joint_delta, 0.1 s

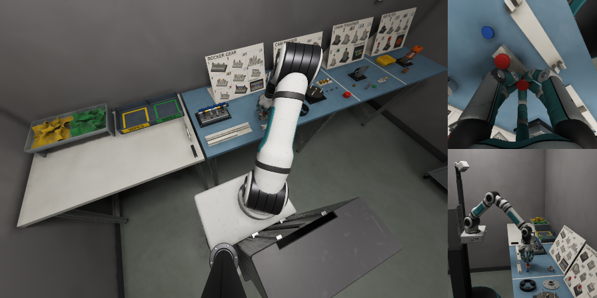R joints 36 43 91 0 46 -121, 534 -350 51, 0 0 -100, 10 99 0, 20, tips 0 -17 147, 17 -5 146, 11 15 146, -11 15 147, -17 -5 146. Torso joints 674. Base. Camera 4 158 783, 46 -20 -87, -39 -92 0

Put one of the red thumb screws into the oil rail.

R494477503500521496485t500517490i478507486m487482487r514480486l521507487 B500500500
